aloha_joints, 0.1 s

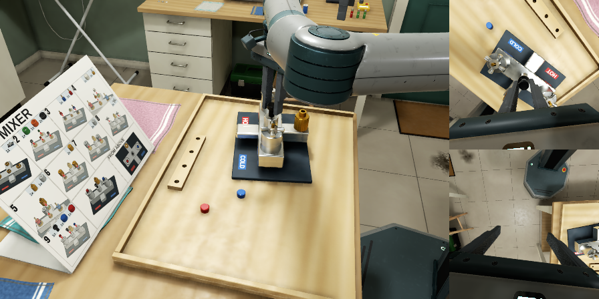R joints 86 43 -59 124 -76 115 -97, 476 -215 264, 0 0 -100, 0 100 0, 128. L joints 99 46 -99 114 95 -86 -47, 553 228 139, 0 0 -100, 91 -42 0, 30. Torso joints 744. Base. Camera 300 1063 687, 33 -71 -63, -91 -42 0
[1.726, 0.798, -1.725, 1.985, 1.651, -1.493, -0.824, 0.23, 1.502, 0.746, -1.023, 2.156, -1.323, 2.013, -1.690, 1.00, 0.744, 0.000, 0.000, 0.000]

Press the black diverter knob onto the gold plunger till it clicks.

[1.726, 0.798, -1.724, 1.984, 1.652, -1.494, -0.825, 0.38, 1.502, 0.746, -1.023, 2.157, -1.323, 2.013, -1.690, 1.00, 0.744, 0.000, 0.000, 0.000]
